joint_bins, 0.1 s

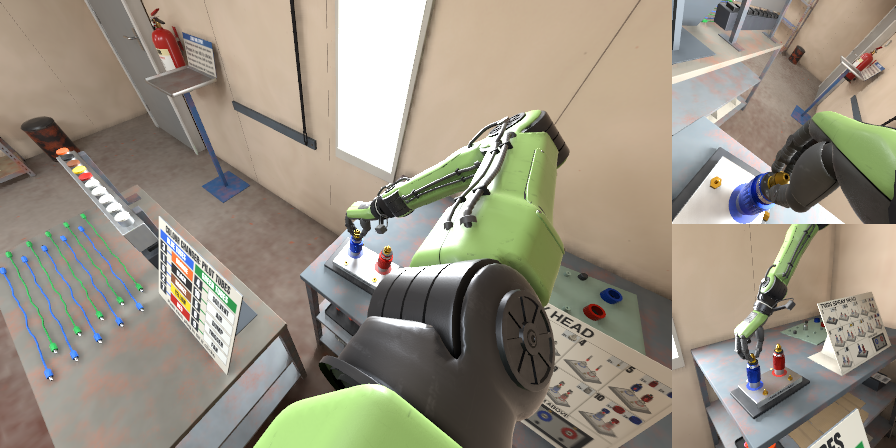R joints -53 89 93 -3 87, 363 -510 989, 1 -2 -100, 100 4 1, 14, tips 15 30 125, 24 58 126, 6 59 126, -10 40 60. Torso joints 894. Base. Head -52 50. Camera 98 -61 1644, 39 -51 -77, -79 -61 0

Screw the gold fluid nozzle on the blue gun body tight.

127 129 132 117 138 1 128 128 128 128 128 128 128 128 128 128 128 127 128 128 128 128 128 128
